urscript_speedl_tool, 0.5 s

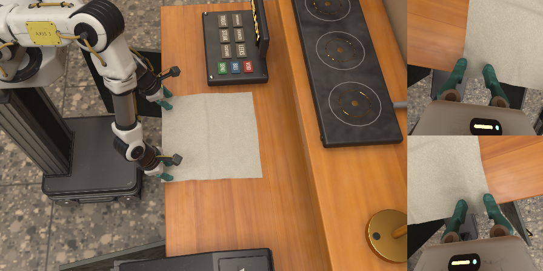R -107 1089 434, 42 91 2, 5 0 -100, 30. L -117 1089 671, 42 90 2, 5 0 -100, 30. Camera 2013, 0 89 45, 100 0 0

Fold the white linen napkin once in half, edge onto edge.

speedl(in_tool([0.001, 0.001, -0.003, 0.00, 0.00, 0.00]), a=5) # right
rq_move(150) # right
speedl(in_tool([0.002, -0.001, -0.002, 0.00, 0.00, 0.00]), a=5) # left
rq_move(150) # left
